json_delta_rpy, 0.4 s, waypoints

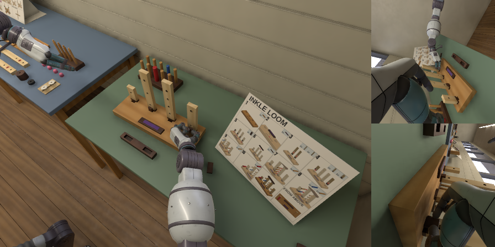R 902 -35 836, 86 27 -43, -28 96 3, 9, tips 24 36 133, 27 75 135, 9 56 78. L 612 429 1080, 58 0 -81, -14 98 -10, 37, tips 21 -19 153, 21 -97 155, 9 -54 93. Base. Camera 545 -456 1637, 36 46 -81, 76 -65 -3

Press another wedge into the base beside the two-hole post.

{"right": {"position": {"x": -0.4, "y": -0.4, "z": -9.5}, "rotation": {"roll": -0.1, "pitch": 0.0, "yaw": 0.0}, "grip": 0.00, "thumb": {"thumb_x": 3.0, "thumb_y": 15.0, "thumb_z": -6.0}, "index": {"index_x": 3.0, "index_y": -15.9, "index_z": -8.8}, "middle": {"middle_x": 0.0, "middle_y": 0.1, "middle_z": 0.0}}, "left": {"position": {"x": 1.1, "y": -0.9, "z": -0.4}, "thumb": {"thumb_x": 0.0, "thumb_y": -0.1, "thumb_z": 0.0}, "index": {"index_x": 0.0, "index_y": 0.1, "index_z": 0.0}, "middle": {"middle_x": 0.0, "middle_y": -0.2, "middle_z": -0.3}}, "base": {"forward": 0.2, "left": -0.3, "turn_left": 0.0}}
